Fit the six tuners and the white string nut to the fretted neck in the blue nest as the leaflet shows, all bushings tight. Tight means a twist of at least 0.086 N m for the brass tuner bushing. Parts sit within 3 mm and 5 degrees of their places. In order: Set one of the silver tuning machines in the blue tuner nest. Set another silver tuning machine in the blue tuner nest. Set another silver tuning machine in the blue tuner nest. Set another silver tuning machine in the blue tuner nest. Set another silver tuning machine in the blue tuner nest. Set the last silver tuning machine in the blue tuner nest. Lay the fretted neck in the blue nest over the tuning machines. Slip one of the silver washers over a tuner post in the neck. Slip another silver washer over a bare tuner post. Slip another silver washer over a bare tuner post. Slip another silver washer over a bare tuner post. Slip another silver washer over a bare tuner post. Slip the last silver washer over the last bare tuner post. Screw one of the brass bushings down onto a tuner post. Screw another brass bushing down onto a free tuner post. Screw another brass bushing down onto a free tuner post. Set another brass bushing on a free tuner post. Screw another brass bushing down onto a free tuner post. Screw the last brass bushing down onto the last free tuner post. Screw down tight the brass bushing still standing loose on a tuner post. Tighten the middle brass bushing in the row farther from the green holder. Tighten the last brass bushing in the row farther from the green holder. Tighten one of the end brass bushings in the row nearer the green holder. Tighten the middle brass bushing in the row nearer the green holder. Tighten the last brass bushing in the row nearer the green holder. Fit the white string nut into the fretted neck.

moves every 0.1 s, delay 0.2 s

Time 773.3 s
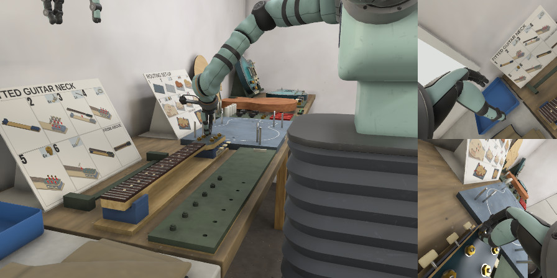C514 R498569553499600501515499599000t513533603i520546604m505546604e545471543 L443486408501600500594499467070t512502605i518420605m503419605e493457332

Rt500490501i500509501
Rt500493501
hold
hold
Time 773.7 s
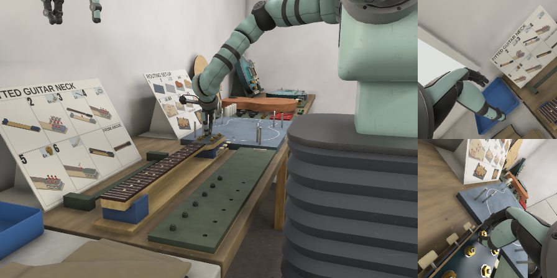C514 R498569554499600501515499599018t513524604i520555605m505555605e545471543 L443486409501600500594499467070t512502605i518420605m503419605e493457332

R502499500500498500500
R502499500500489500500
R501499500500479500500
R501498500500468500500
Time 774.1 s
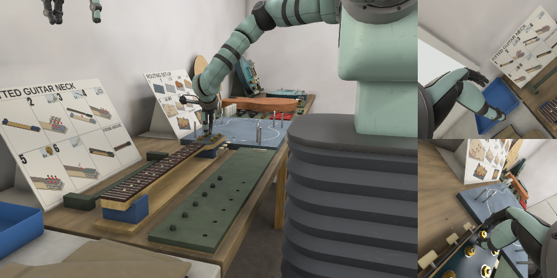C514 R498569554499600501512499599022t513522604i520556605m505556605e546471544 L443486408501600500594499467070t512502605i518420605m503419605e493457332

R501498500500460500500
R502499500500456500500e524493515
R502499500499455500500e524493514
R501499500499455501500e523494512
